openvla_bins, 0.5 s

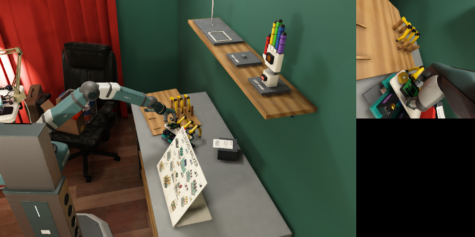R -34 39 1916, 25 88 40, 67 -46 59, 21, tips 15 21 124, 15 72 125, 6 43 70. Base. Camera 1258, 0 -81 -58

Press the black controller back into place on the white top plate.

129 122 122 128 128 128 16 128 128 128 128 128 128 128 128 124 128 128 128
